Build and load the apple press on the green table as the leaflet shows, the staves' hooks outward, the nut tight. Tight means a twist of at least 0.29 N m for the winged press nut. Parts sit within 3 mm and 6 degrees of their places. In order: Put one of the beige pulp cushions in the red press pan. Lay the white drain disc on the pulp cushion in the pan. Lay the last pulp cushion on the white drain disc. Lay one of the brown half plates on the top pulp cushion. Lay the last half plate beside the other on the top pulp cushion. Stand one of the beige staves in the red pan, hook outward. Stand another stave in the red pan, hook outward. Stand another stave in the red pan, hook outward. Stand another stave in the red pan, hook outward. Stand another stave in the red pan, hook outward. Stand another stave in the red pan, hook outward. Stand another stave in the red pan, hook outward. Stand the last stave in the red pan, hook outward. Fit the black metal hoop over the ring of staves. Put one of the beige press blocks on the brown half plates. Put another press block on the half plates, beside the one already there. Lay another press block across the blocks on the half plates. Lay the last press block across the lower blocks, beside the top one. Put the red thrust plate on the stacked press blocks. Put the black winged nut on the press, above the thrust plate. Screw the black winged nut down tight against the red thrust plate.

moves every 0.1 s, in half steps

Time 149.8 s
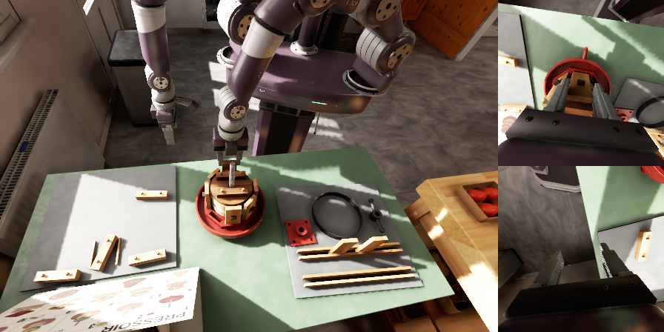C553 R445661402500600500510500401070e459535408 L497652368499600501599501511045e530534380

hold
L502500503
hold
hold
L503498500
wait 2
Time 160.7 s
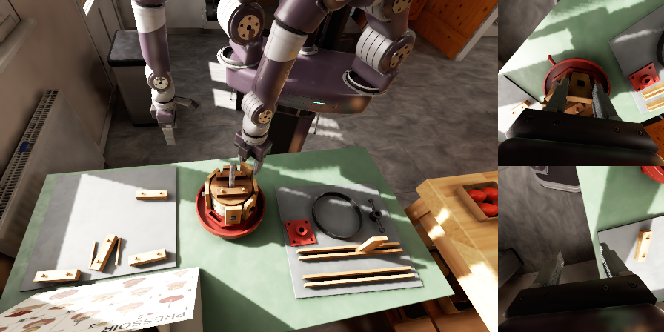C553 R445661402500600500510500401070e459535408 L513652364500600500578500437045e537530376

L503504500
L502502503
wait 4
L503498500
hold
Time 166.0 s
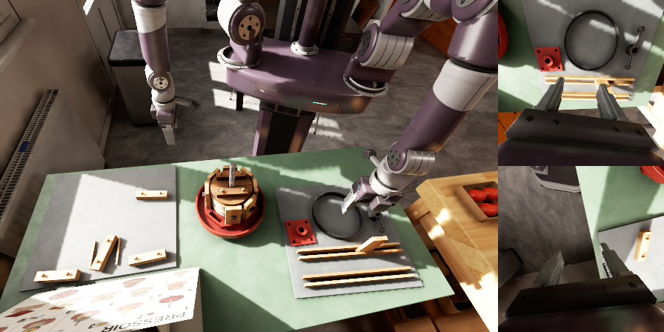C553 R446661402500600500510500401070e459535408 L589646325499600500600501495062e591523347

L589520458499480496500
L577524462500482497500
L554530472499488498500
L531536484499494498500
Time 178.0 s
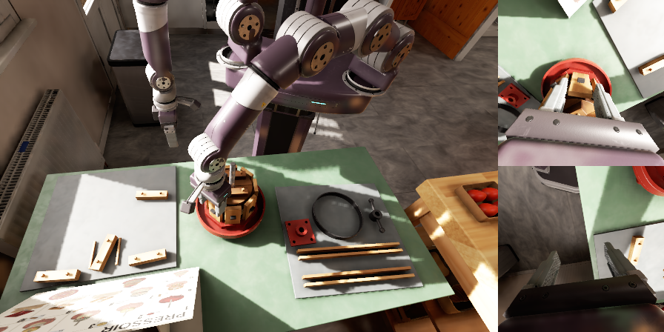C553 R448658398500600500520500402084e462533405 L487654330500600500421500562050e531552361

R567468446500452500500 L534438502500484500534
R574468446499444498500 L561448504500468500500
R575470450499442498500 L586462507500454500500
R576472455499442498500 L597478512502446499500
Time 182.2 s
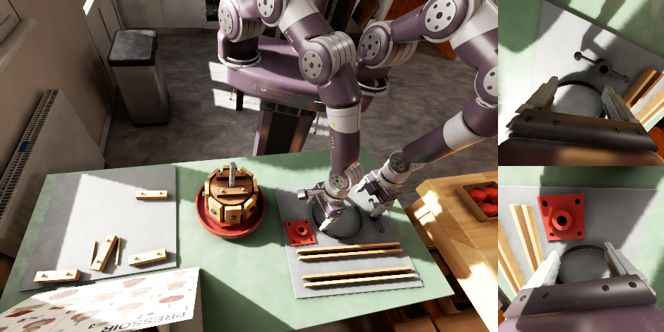C553 R570676337500600501471499596084e544563369 L615676350501600500528500404084e617549342

hold
hold
R496514498498498501500 L497516502500496503500
R495532496498496501500 L497536502500492503500
R498542497499496498500 L500542500
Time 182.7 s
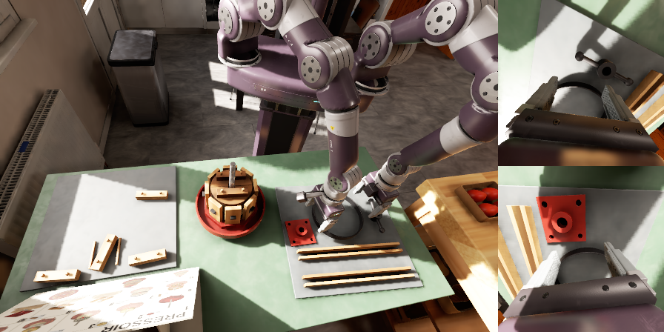C553 R569680336499600500470499595084e544567369 L615680350500600500530500405084e618554341

R500542497 L500540497500498500500
R500532500 L497530500
R498518501498500501490 L496516501499500498490
R500506503 L496506501
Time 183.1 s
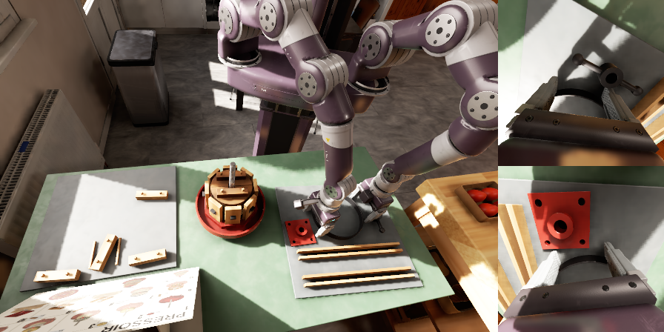C553 R570687335499600500469500595082e545574368 L615687349500600500531500405076e618561340

R501500504499500498482 L494500505500500500488
R502496503 L492498503
R504496505 L493498500
L493498498
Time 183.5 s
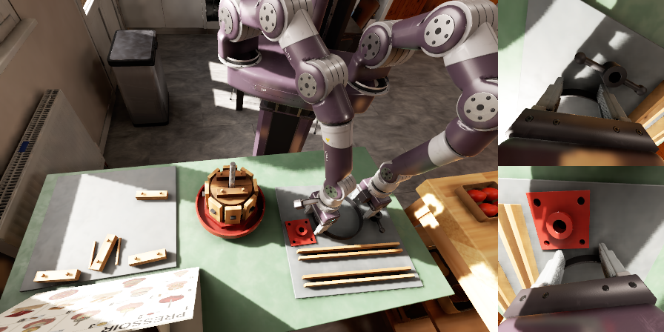C553 R570688335500600500469500595064e545574368 L614688350500600501531501405065e617561340

R506496505500498500500 L492498499
hold
L492496499
R506486505 L493486500
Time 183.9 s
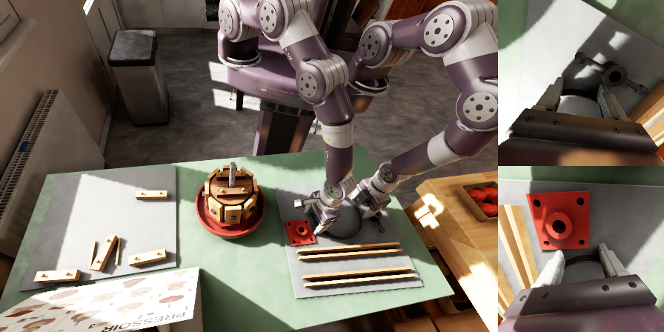C553 R569688336499600500469500595064e545574368 L614688350500600501531501405065e617561340

R508474507 L493472500
R509464506 L494462499
R508460504 L494458499
R508464504 L494466499
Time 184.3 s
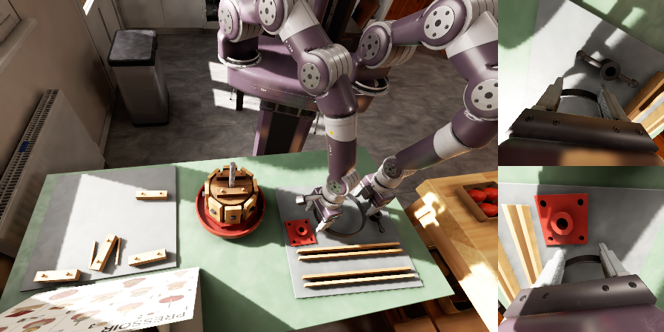C553 R569682336499600499469500595065e545568369 L614681350501600501531501405065e616554341

R508472504 L493476498
R507482502 L493486498
hold
R508496504
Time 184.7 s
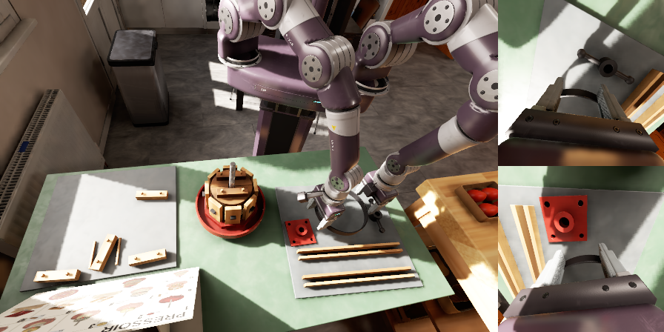C553 R569678336499600500469500595065e545565369 L614678350501600501531501405065e616552341

hold
R508492504 L492494499
R501482504 L486486498
R492472503500500497500 L479476499
R482464506 L469464499498502501500
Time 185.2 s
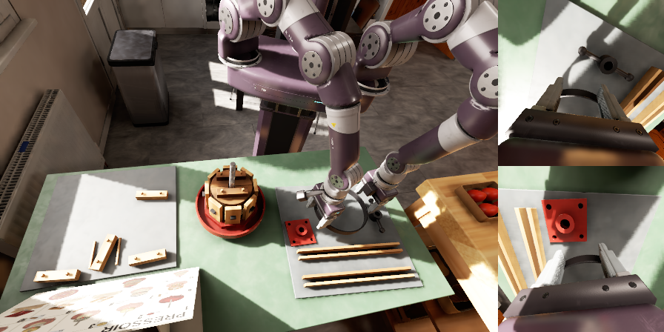C553 R568676336499600500469500595065e543562369 L612676350501600501531501405065e614549341

R470456507500502497500 L458454501
R460444510 L448446502498502501500
R452438514502504499500 L441442502498504501500
R448434514 L439438499497506502500
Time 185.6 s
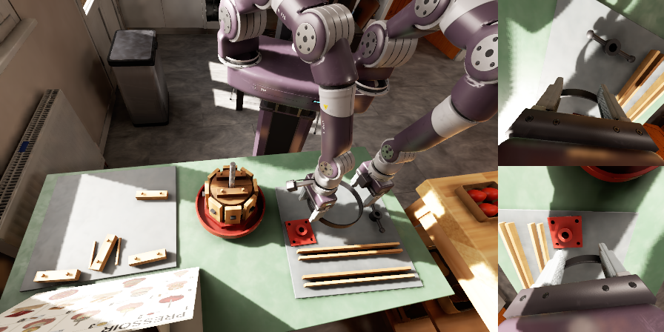C553 R558665337500600499471500596065e537549370 L603665351501600501529501404065e603538343

R448434514500504500500 L439436499
R448436514500504500500 L437438500500504503500
R445436514502504499500 L434438502500506503500
R445438514502504499500 L433440501
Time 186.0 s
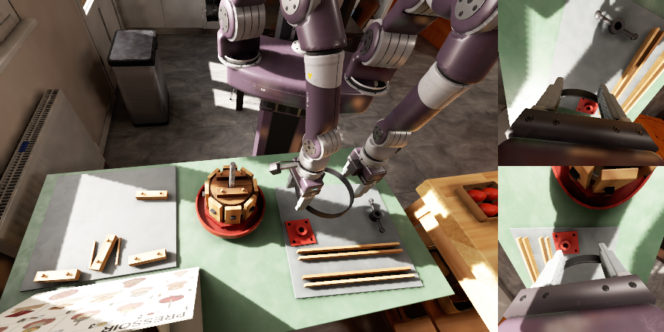C553 R547653339499600499474501597065e528535373 L592653351501600501526501404065e589525349

R444436512502504499500 L434442500497504502500
R441440515502504499500 L433444498497506502500
R438442517503506500500 L432446499498506501500
R438444517 L433448501498506501500
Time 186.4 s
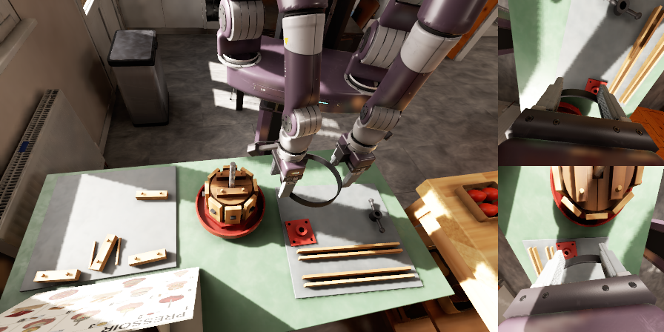C553 R531639342499600499478501598065e518523379 L576640352500600501522501403065e579513360

R436448518502504499500 L430448500498506501500
R435452517502504499500 L426450498498504501500
R432456514502504499500e457474533 L422452496498504501500
R431460512502504499500 L420456493498504504500
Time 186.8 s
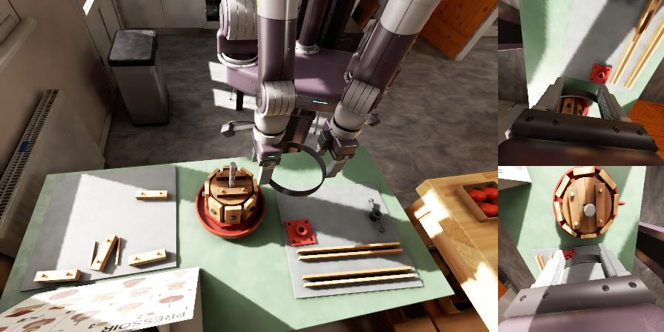C553 R518630344499600499482501598064e508515386 L564631352502600501519500402065e572506371

R428460512 L418460495498504504500
R426464511503502500500 L416464496
R424472512503504500500 L412470497499502506500
R419480509 L409478496499504506500
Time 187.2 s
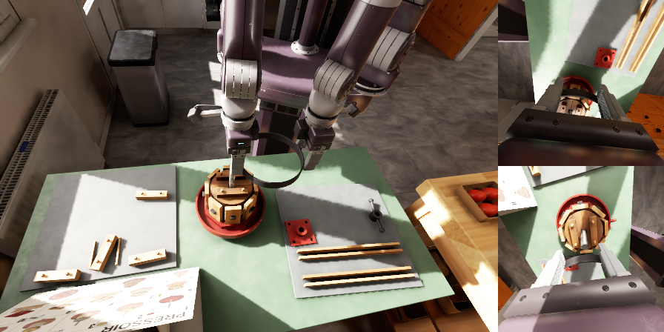C553 R501622345499600499486501599064e500511391 L547623352502600500515500401065e566504377

R417486503502502499500 L407484493498504504500
R420498501502502499500 L410494491500502503500
R429512499502502499500 L417504490501502504500
R453522498500502500500 L441516492
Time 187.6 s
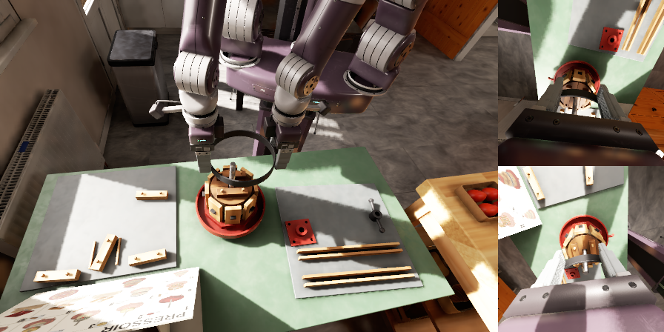C553 R480622345500600500488500599064e492512390 L526622351502600501512501401065e557508376

R477528500 L462526493
R498534504 L480534497498500504500
R509542506 L492542499
R511554504 L494554499
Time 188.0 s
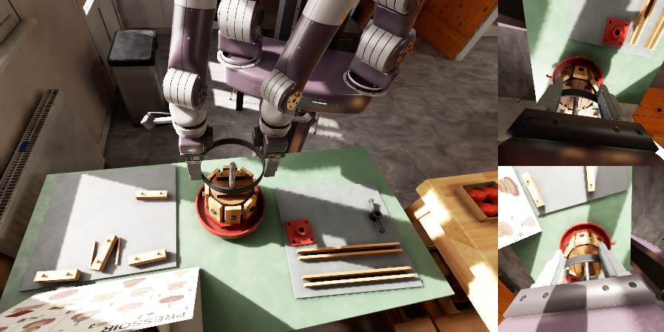C553 R476630345499600499488501599064e489517385 L522630350502600501512501401065e551514372

R508566504 L492564499
R506564505 L490562497
R508558507 L490554497
R508546507 L492542499
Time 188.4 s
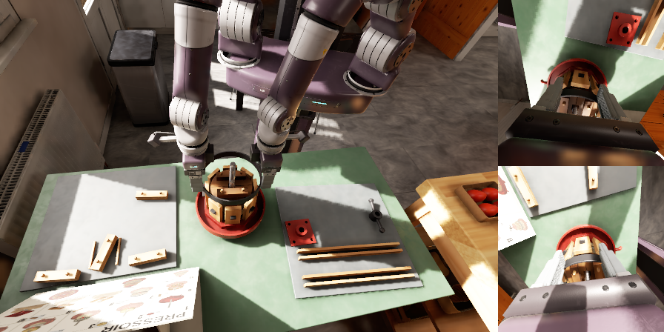C553 R476644344499600499488501599065e487526378 L522645350502600501512501401065e545524368

R509536506 L493532498
R509528506 L493524498
R511520504 L493516498
L493506498
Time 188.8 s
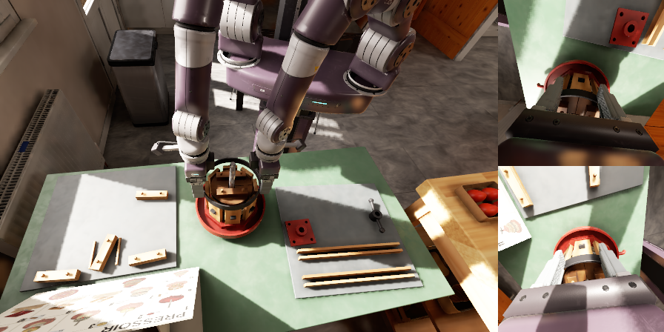C553 R476651345499600499488501599065e486531375 L522652350502600501512501401065e542529366

R508500504
hold
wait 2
R508500504 L493496498
R510502503 L493500498
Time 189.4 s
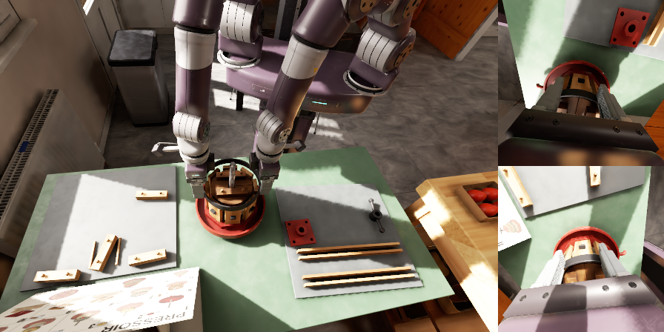C553 R476652345499600499488501599065e486531374 L522652350501600501512501401065e542530366

R508504504 L493502498
R508504504 L493502498
R509506506 L493502498
R509508506 L493506498
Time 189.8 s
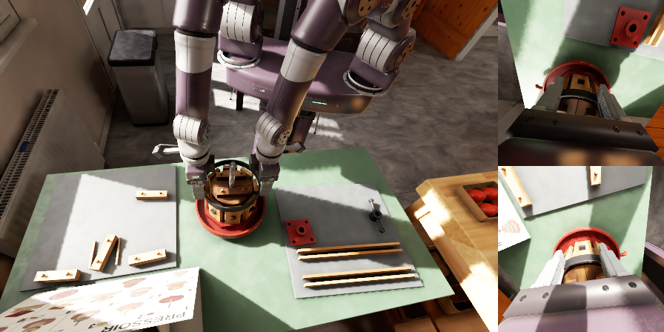C553 R476653344499600499488501599065e486532374 L522653350501600501512501401065e542531365

R508510504 L492508496
R507516502 L492514496
R507522502 L493518498
R506524505 L493520498
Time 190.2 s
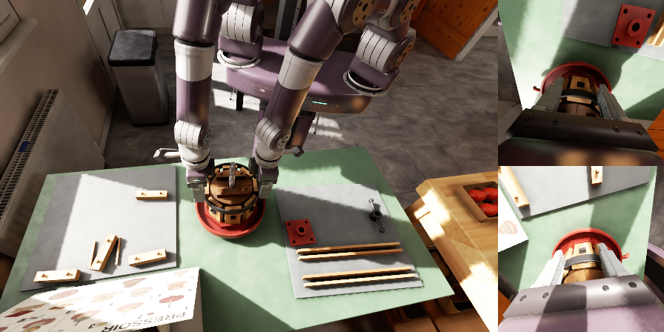C553 R476657344499600499488501599065e485536372 L522658350501600501512501401065e540535364

R506522505 L492520499
R506518505 L493516498
R507512502 L493508498
R505504504 L499502498
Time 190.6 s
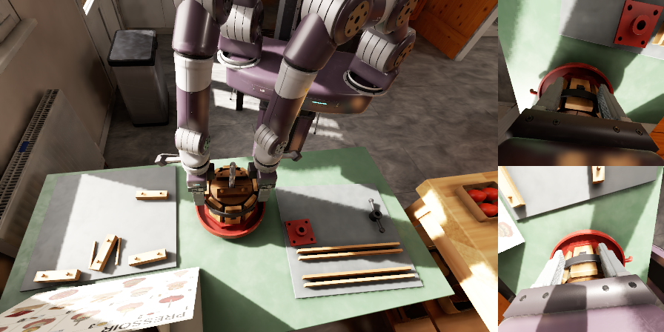C553 R476662344499600499488501599065e484539370 L522662350501600501512501401065e539538363

R500500503 L503500500
R497498502 L507498502
R494496502 L511496504
R494494502 L511494504
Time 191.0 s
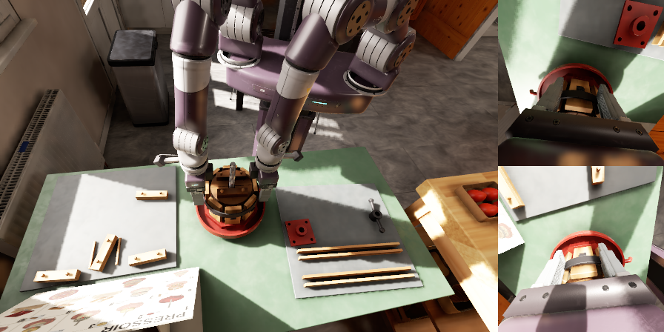C553 R475662344500600499488501599064e483540370 L523662350500600500512500401064e539538363

R494494502 L510494503
hold
hold
L503498500
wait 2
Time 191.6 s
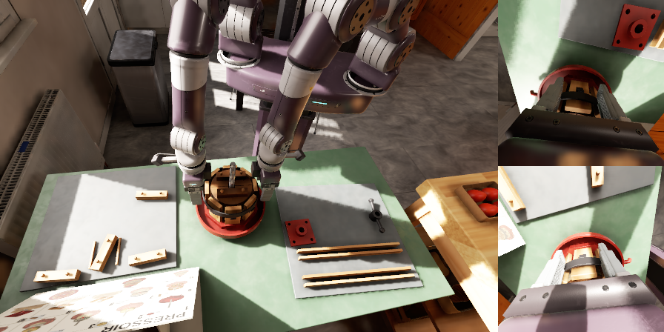C553 R474661344500600499489501599064e483539371 L524661350500600500512500401064e540537363

hold
R504496502 L504498502
R506496501
L504500502
hold
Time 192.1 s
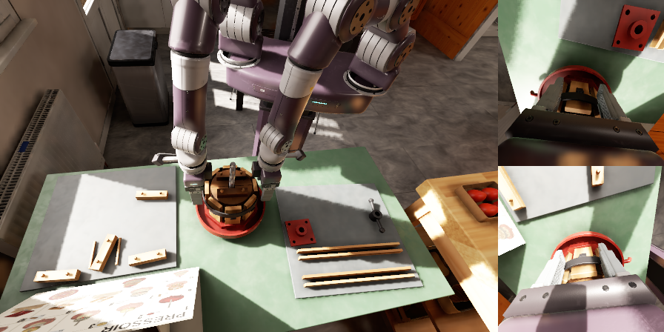C553 R474661344500600499489501599064e483539371 L525661350500600500512500401064e540537363

hold
hold
R502476503 L504476502
R502456503 L506456501
R495452506 L515452496
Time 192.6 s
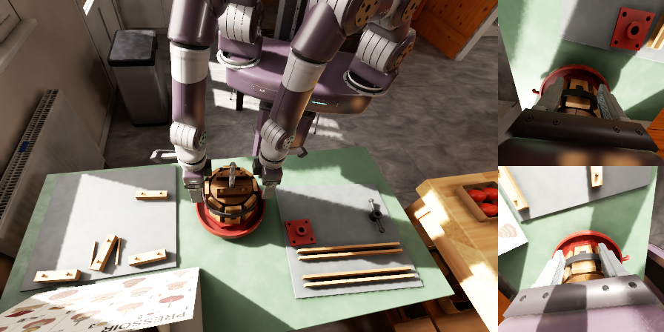C553 R474657344500600499489501599064e484535372 L525658350500600500512500401064e542533364

R484462509500502500478 L527458489500500500506
R464482512 L546476475
R443504518503502500500 L564494462
R430524520501502502500 L574508459
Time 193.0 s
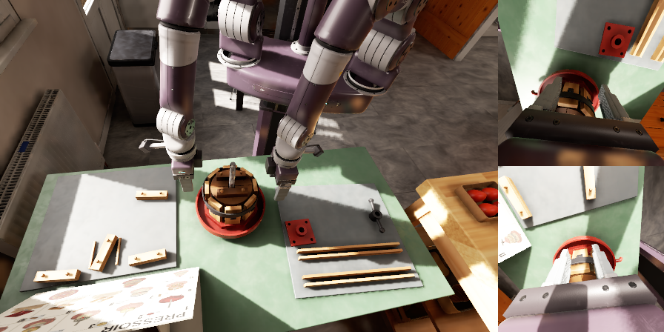C553 R466652347500600500490500599042e479532376 L535651345499600500512500401070e550528360

R424536522500504500500 L580516459
R423542528 L585522456
R427546530500502503500 L588524453
R439550526500502503500 L588522453
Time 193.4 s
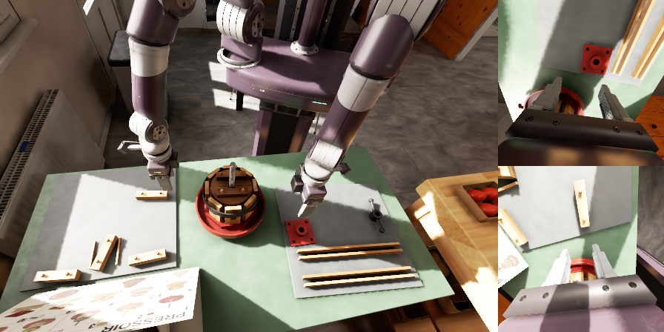C553 R452660352501600500492500600042e466541377 L550655336499600501512501401070e561531350

R455552519500502503500 L583520454
R473548511500502503500 L574518459
R486540505 L566516465
R494528502 L552512473
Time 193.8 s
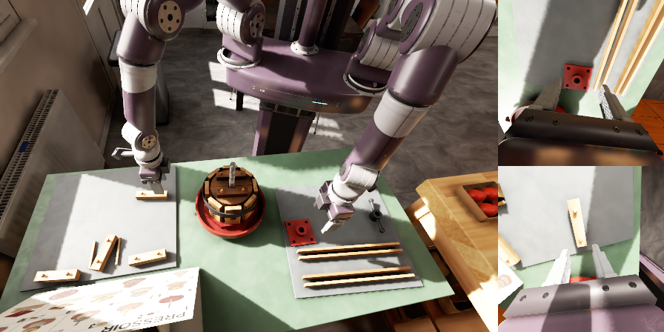C553 R442672355500600500493500600042e460551376 L568660325499600501512501401070e574535342

R500516503 L538508481
R501506504 L520504490
hold
L503498500
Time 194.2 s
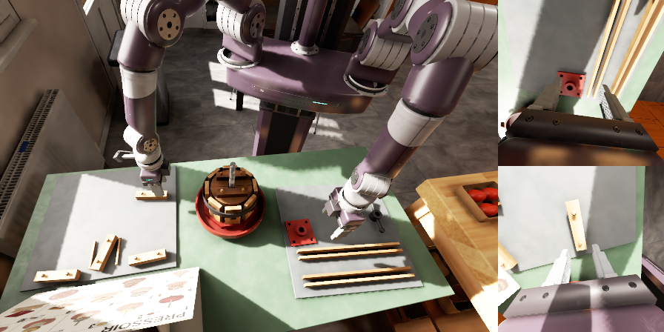C553 R442675355500600500493500600042e459553376 L573661322500600500512500401070e577536340

hold
R503502500
R501514502
R498530501
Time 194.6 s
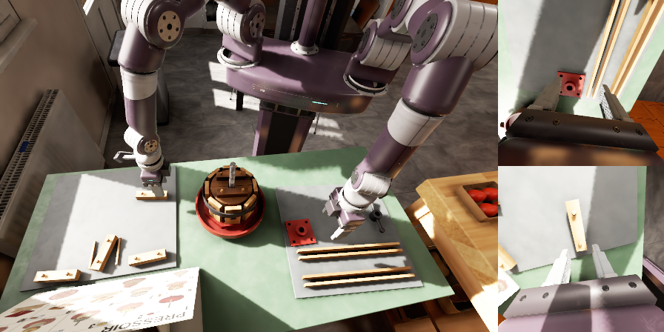C553 R442676355500600500493500600042e459554376 L573661322500600500512500401070e578536340

R500540503
R502544503
R503536500
R502522499
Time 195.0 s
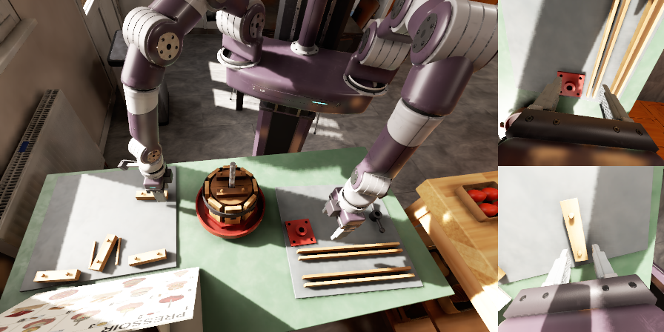C553 R442686355500600500493500600042e458563374 L573661322500600500512500401070e578536340

R500508500
hold
hold
R501498502500500500460
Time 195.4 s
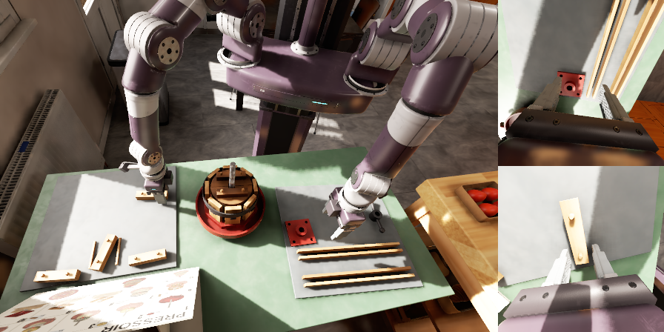C553 R442687355500600500493500600042e458564374 L573661322500600500512500401070e578536340

R501498502500500500460
R501498502500500500477
hold
R501494502
R501482502
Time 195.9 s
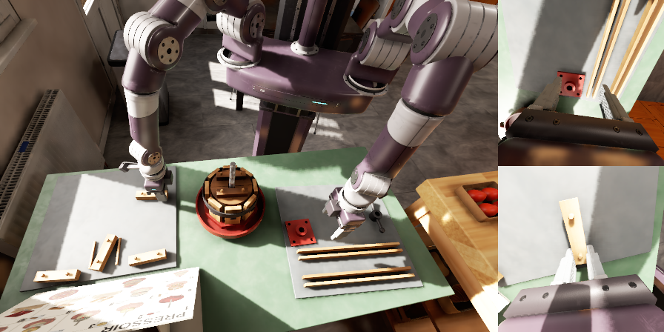C553 R442687355500600500493500600024e458564374 L573661322500600500512500401070e578536340

R501468502
R503464500
R504468502
R502480503
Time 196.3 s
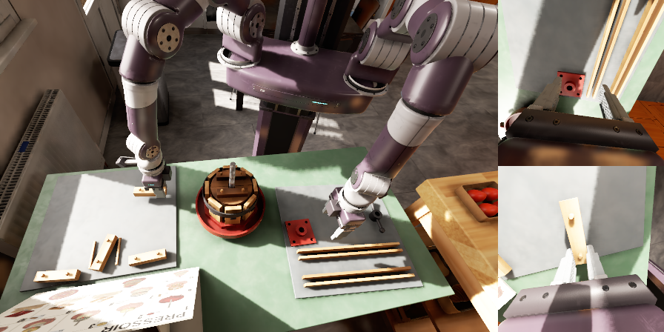C553 R442681355500600500493500600024e458558375 L573661322500600500512500401070e577536340

hold
hold
hold
hold
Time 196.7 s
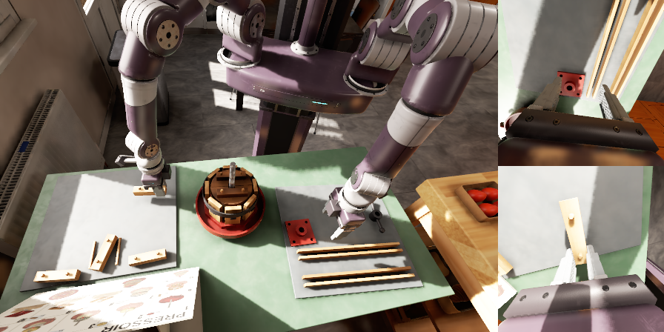C553 R442679355500600500493500600024e458557375 L573661322500600500512500401070e577536340

R512484493500514500500
R525468486500530500500
R538454481500540500500
R547444476500548500500
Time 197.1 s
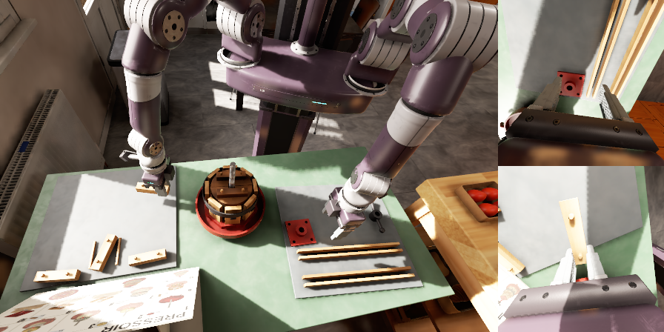C553 R447673352500600500513500599024e463551374 L573661322500600500512500401070e577536340

R556438475500554500500
R559434475500556500500e551448501
R561434478500556497500
R565436483500558497500
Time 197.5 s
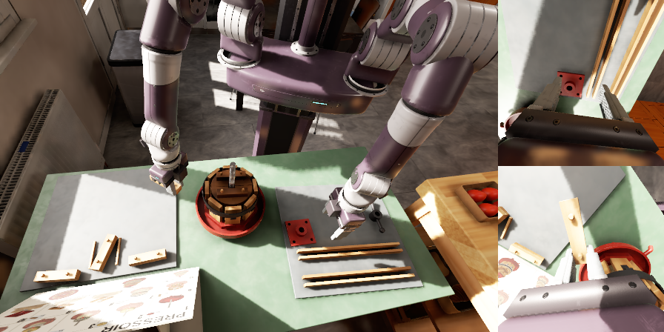C553 R459659347499600500553501585024e474539374 L573661322500600500512500401070e578536340

R567442482502558499500
R568444481500556497500
R570446480499556498500
R573448480500556497500
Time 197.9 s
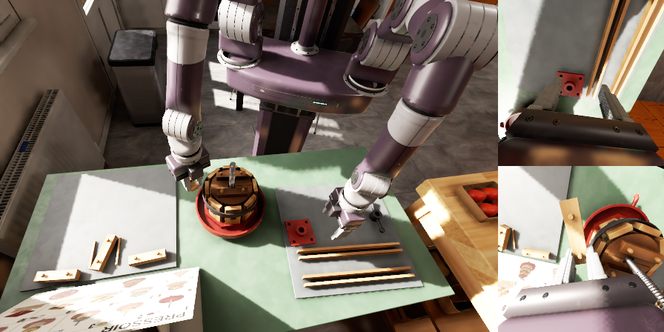C553 R474647342499600500584501554024e485529376 L573661322500600500512500401070e577536340

R577452482500554497500
R575460483500550497500
R566474488502544499500
R552486493500534500500
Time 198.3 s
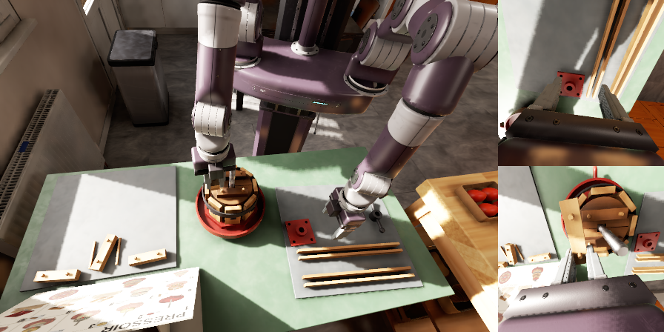C553 R490639338499600501598501519024e495524377 L573661322500600500512500401070e577536340

R530502497499518498500
R512512499500508497500
R501510502
hold
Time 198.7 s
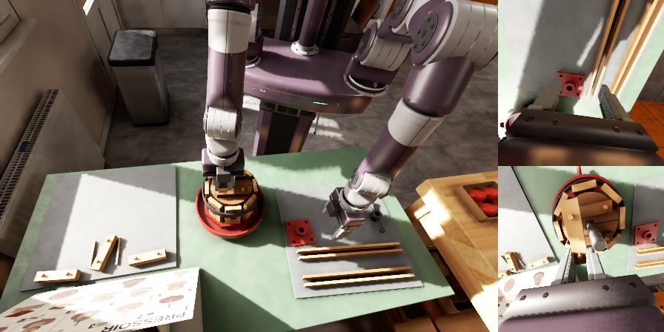C553 R494640338500600501600500510024e497525376 L573661322500600500512500401070e578536340

hold
hold
R501498502
hold
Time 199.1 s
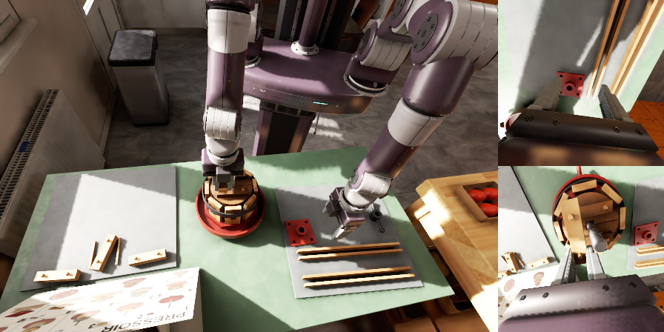C553 R494640338500600501600500510024e497525376 L573661322500600500512500401070e578536340

R498506501
R497514502
R497514502
R498508501
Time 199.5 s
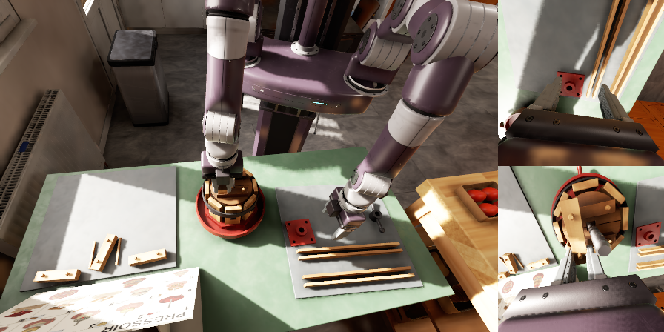C553 R493643338500600501600500510024e496527374 L573661322500600500512500401070e578536340

R498504501
R500504503
hold
hold
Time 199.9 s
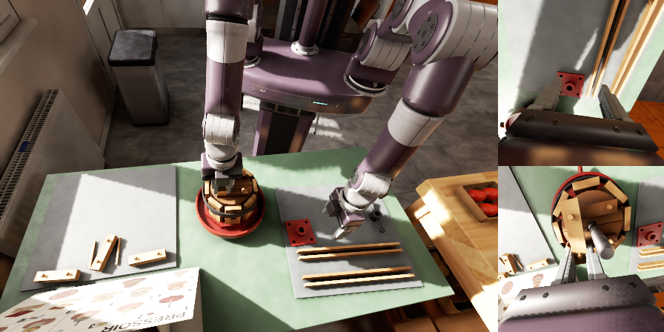C553 R493644338500600501600500510024e496527374 L573661322500600500512500401070e578536340

hold
hold
R500498503
R498498504
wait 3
R500500500
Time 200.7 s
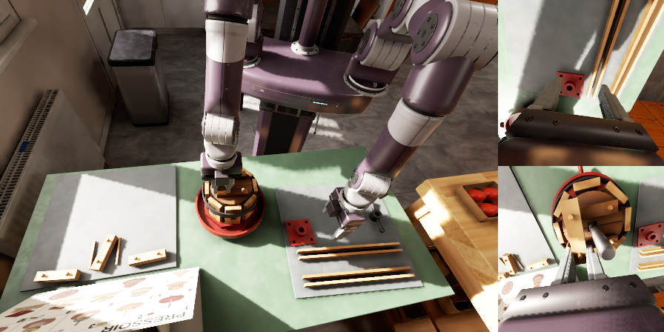C553 R493644338500600501600500510024e496527374 L573661322500600500512500401070e578536340

R498502501
R498504501
R500506503
R501508502
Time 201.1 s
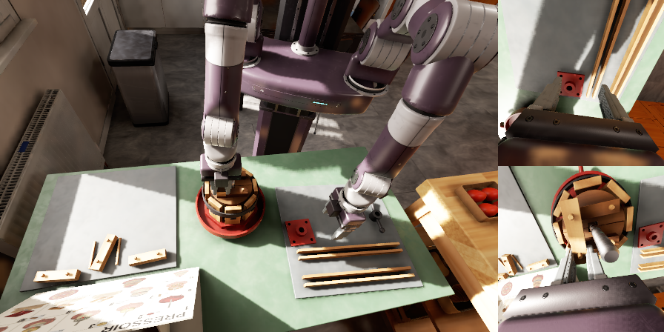C553 R493646338500600501600500510024e496528373 L573661322500600500512500401070e578536340

R501510502
R500508503
R498504501
R498502501
